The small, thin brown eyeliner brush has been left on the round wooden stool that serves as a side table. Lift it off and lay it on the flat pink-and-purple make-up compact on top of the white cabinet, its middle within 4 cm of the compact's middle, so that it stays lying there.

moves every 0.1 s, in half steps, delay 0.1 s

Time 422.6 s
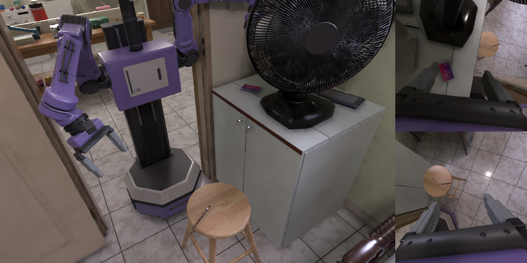C536 R428622385542590490452513413094e394546469 L563594541504590457415480451094e481538539

hold
L498506499
L497514498e503506485
L494532494e507514467
L492550490501500503500e510518459
L483574482499504504500e510518459
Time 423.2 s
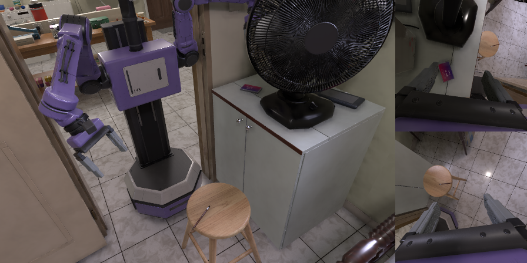C536 R428622385542590490452513413094e394546469 L562596541504590457415480451094e481539537

L476596475498508506500e512518463
L461610465496516509500e515516467
L449616454496524514500e517516470
L435608443495534516500e514516475
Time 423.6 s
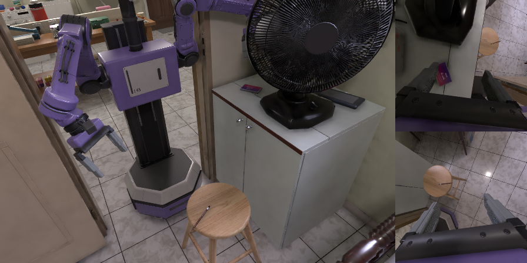C536 R428622385542590490452513413094e394546469 L559610537500590456414477455094e483542530

L424598434492540516494e509510487
L414582423490542515500
L407570415488544514493
L404558409490544512500e479508481
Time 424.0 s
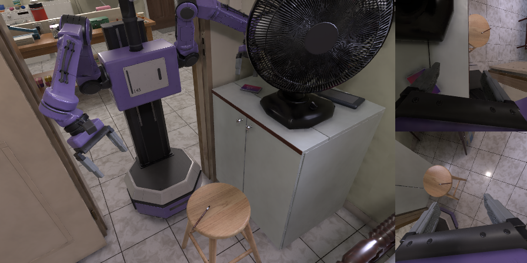C536 R428622385542590490452513413094e394547469 L548627526482587454409468475088e485544527

L406550403490544508494e475504491
L409546398491542503500e471498500
L412544397491542499493e477490516
L418544396493542493500e485486523
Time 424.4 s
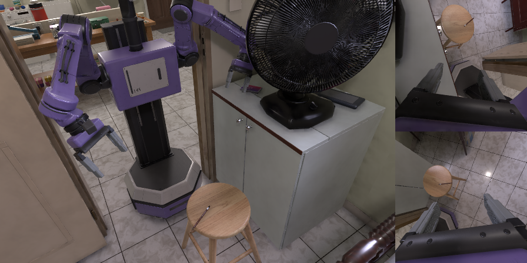C536 R428622385542590490452513413094e394546469 L532637510466583456407462500075e481545525

L423548395493542488494e495486526
L430552392493540481500e508490520
L434558390493540478493e518494512
L440564391493540474500e530502498
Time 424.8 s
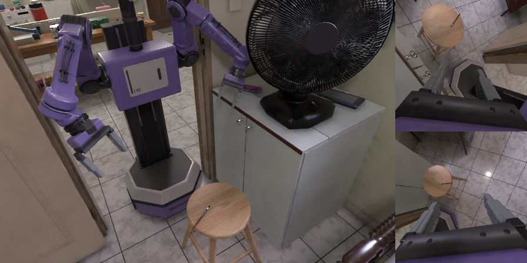C536 R428622385542590490452513413094e394547469 L519645493461584463408468523062e480543528

L444570392493540474494e540512486
L450576393493536474500e538522468
L455580394493530474494e538534453
L459586394492522476500e539544444
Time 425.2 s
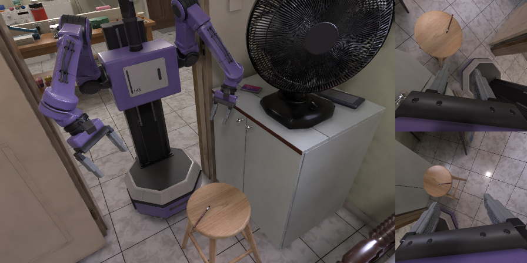C536 R428622385542590490452513413094e394547469 L510657475465588469413481545049e485545526

L464590395493514478493e536554438
L469594398490506482500e532564433
L470596399489502488500e530574429
L473600403486500493500e536584430
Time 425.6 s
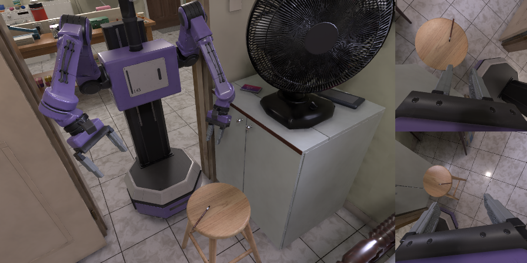C536 R428622385542590490452513413094e394546469 L503672458473591469417493555036e491553515

L474604404482500498500e546596437
L478608406482500502500e558608445
L479608408481500507500e562618452
L482610411480498508500e559628457
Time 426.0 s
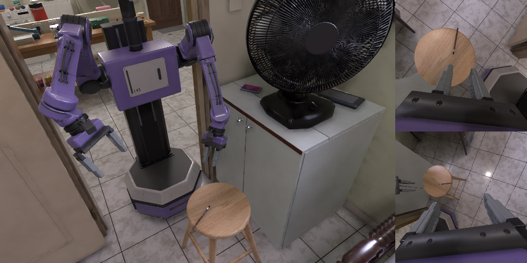C536 R428622385542590490452513413094e394547469 L498689443474589463417499556036e497569504

L482612414482498510500e549640462
L483612420483498511500e531642470
L485612424485500509500e513646477
L486602434488500507500
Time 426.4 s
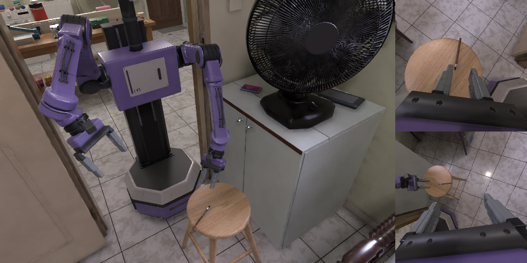C536 R428622385542590490452513413094e394546469 L495708428469584455417500556036e505590497

L487588446
L490566460494500501500
L491544473
L497526483
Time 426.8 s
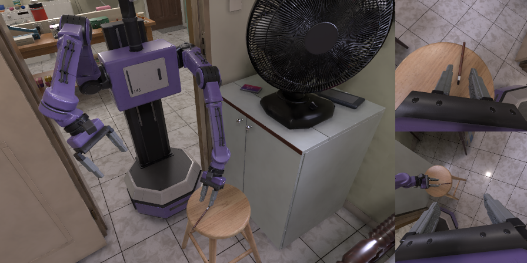C536 R428622385542590490452513413094e394547469 L492723419466581452418499557036e502611495

hold
L501504496
hold
hold
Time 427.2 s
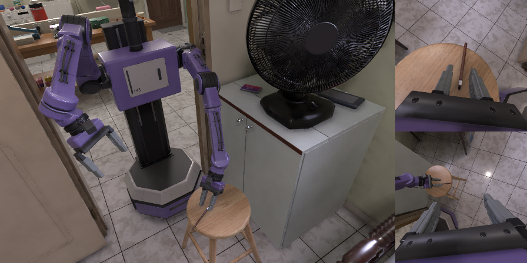C536 R428622385542590490452513413094e394547469 L492727417466580451418500557036e501616495

hold
L497504498
L492508497
L486518493
L482528488
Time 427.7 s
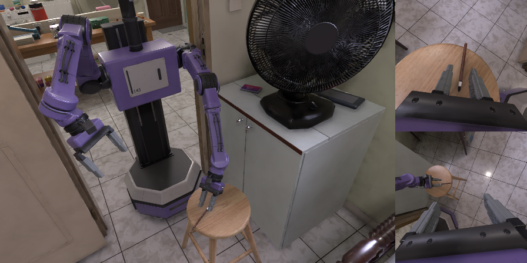C536 R428622385542590490452513413094e394547469 L491727417466580450418500557036e501617495

L481534485
L484534487
L488528490
L493520493
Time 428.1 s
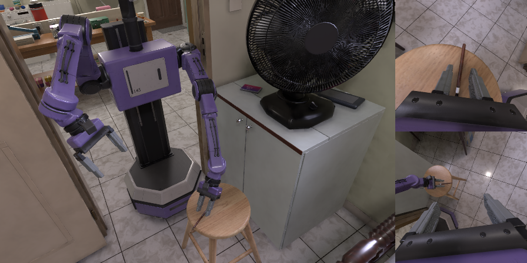C536 R428622385542590490452513413094e394547469 L488733415466580451418500557036e497624495

L496512495
hold
hold
L500502500
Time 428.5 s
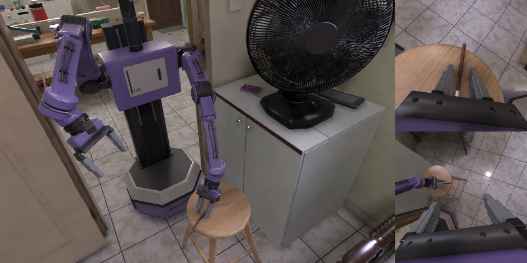C536 R428622385542590490452513413094e394547469 L487735414466580450417500556036e496628496

L500502500500500500464
hold
hold
hold
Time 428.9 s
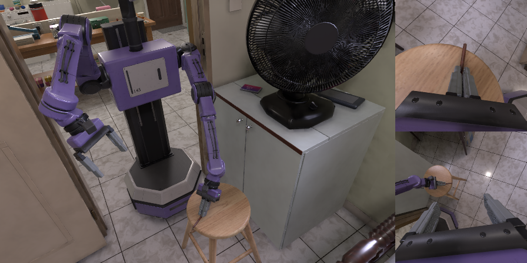C536 R428622385542590490452513413094e394547469 L487735414466580450418500557007e496628496

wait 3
R500492500e500492500 L500496500e497498501
R500480500e500480500 L500482500e497486501
R500464500e500462500 L500466500e497468501
R500448500e500450500 L500446500e500448500
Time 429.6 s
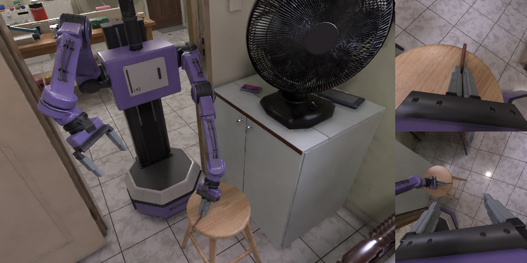C536 R428621385542590491452513413094e394546469 L487733414466580451418500557007e496627496

R499434502e499442502 L500434500e502434497
R500430500e498440503 L500430500e503428495
R500436500e499442502 L500434500e502434497
R500442500e500444500 L499442502e500442500
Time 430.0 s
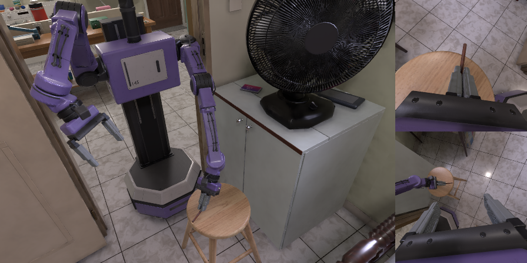C536 R428610385542590490452513413094e394537469 L487723414466580450417500556007e496617495

R500442500e500444500 L500442500e500444500
R500444500e500444500 L500444500e500446500
R500442500e500444500 L500442500e500444500
R500444500e500444500 L500444500e500446500
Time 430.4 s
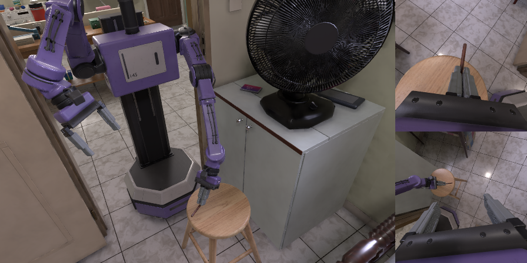C536 R428600385542590490452513413094e394527469 L487713414466580450417500556007e496607495

R500446500e500444500 L500444500e500446500
R500446500e500444500 L500446500e500446500
R500450500e500446500 L500450500e499452502
R500460500e502450497 L500460500e497466505
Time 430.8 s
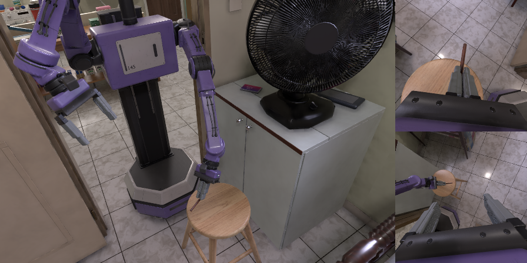C536 R428591385542590490452513413094e394518469 L487704414466580450417500556007e496598495

R500476500 Le497480505
L499490502
hold
hold
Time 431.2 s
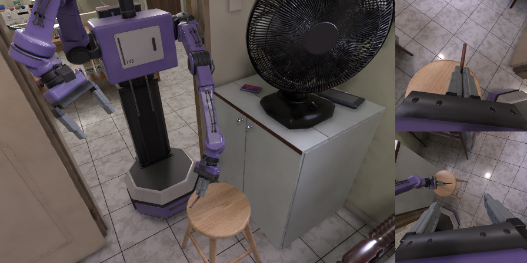C536 R428588385542590490452513413094e394512469 L487700414466580450417500557007e495594496

hold
R501498503
hold
L502496501
L504490505
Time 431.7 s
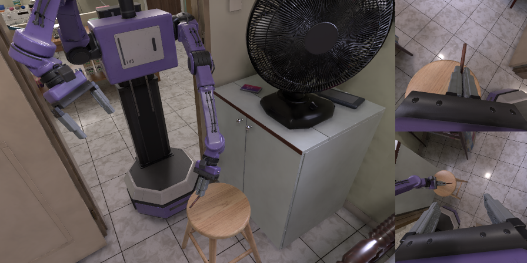C536 R428587385542590490452513413094e394512469 L487700414466580450417500556007e496593496

L510478511
L514460519500498500500
L518436524500496500500
L520410528502492501500
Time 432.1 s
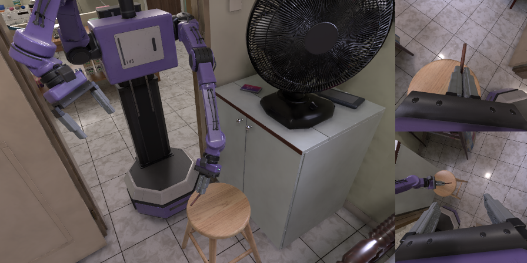C536 R428587385542590490452513413094e394512469 L488697415467580450417501556007e498588495

Re500498500 L517388528503486499500e536364504
L512372522504478501500e526356512
L507364514506470499500e510356518
L501362506506462499500e494362524
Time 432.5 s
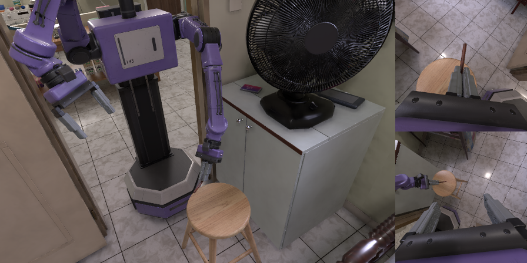C536 R428587385542590490452513413094e394511469 L492681419471580448413501550007e505567495

L497368498506456499500e475376524
L494376491506452499500e483396530
L490386489506452499500e508420536
L490390486506450499500e512434537
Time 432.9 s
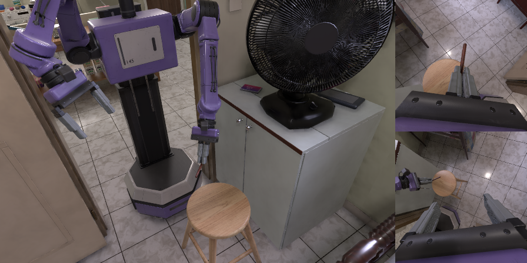C536 R428587385542590491452513413094e394511469 L492659419484582445404500528007e503546500

L489394488506452499500e496440531
L488396490507452500500e480440527
L487396491506452499500e470444524
L486396496504450501500e466446526
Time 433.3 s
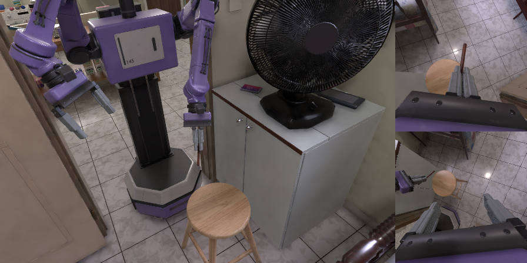C536 R428587385542590491452513413094e394511469 L490641417500583445400500501007e503535505

L491396503504450501500e464446529
L498396518504450501500e465442535
L509404534504452501500e470440542
L520418556504452501500e474438550
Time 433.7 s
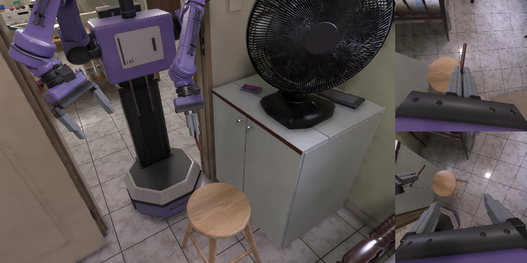C536 R428587385542590491452513413094e394512469 L488623417514585449404500472007e498526510

L533438577503450502500e477442557
L545458589503450502500e479446558
L552474596503450502500
L555488598504450501500
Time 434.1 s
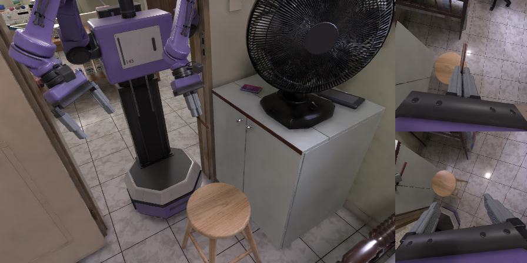C536 R428587385542590491452513413094e394512469 L492612428527586456415499447007e493516519

L557498599503450499500
L557506599501450498500
L559510600500450500500
L559514600500450500500e478478533
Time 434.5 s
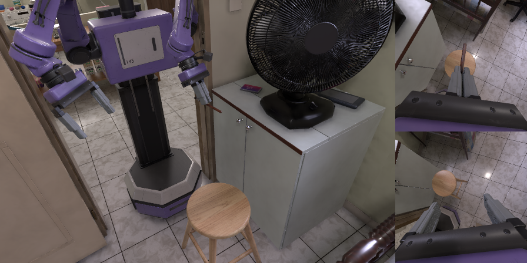C536 R428587385542590491452513413094e394511469 L501610444537587466433500426007e491510527

L559516600500450500500
L559520600501450498500
L557520599499450497500
L558522598501450496500
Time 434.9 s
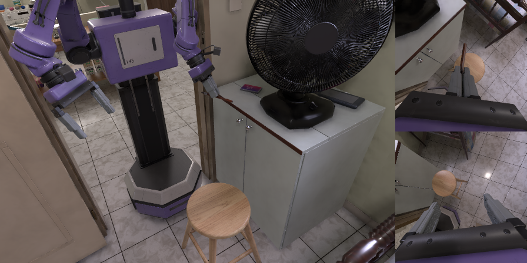C536 R428587385542590490452513413094e394511469 L510613461545587478457499410007e487506533

L558522598501450496500
L558524598501450496500e484496506
L555524598501450496500e484498502
L554526597501450496500e486500496
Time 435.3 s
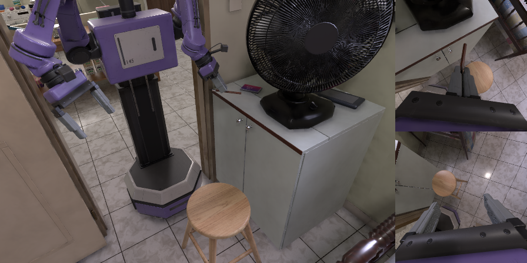C536 R428587385542590490452513413094e394511469 L520616477551586491484500401007e485505535

L554526597501450496500
L554528597502450494500
L554528597502452494500
L552528596502452494500
